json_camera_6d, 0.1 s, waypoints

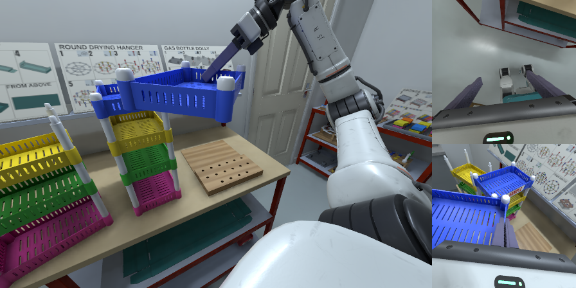R -25 -195 453, -71 51 48, 22 -48 85, 3. L -238 283 108, 0 87 50, 63 -39 67, 128. Base. Head -51 30. Camera 530, 0 -87 -50
{"right": {"position": [-0.025, -0.195, 0.453], "rotation": [-0.667, -0.708, -0.231, 0.221, -0.484, 0.847], "gripper": 0.003}, "left": {"position": [-0.238, 0.283, 0.108], "rotation": [-0.774, -0.316, 0.549, 0.634, -0.386, 0.670], "gripper": 0.128}, "base": [0.000, 0.000, 0.000], "head": [-0.884, 0.523]}

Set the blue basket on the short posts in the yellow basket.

{"right": {"position": [-0.087, -0.225, 0.415], "rotation": [-0.657, -0.722, -0.219, 0.247, -0.480, 0.842], "gripper": 0.000}, "left": {"position": [-0.238, 0.282, 0.108], "rotation": [-0.774, -0.316, 0.549, 0.634, -0.387, 0.670], "gripper": 0.128}, "base": [0.000, 0.000, 0.000], "head": [-0.877, 0.525]}
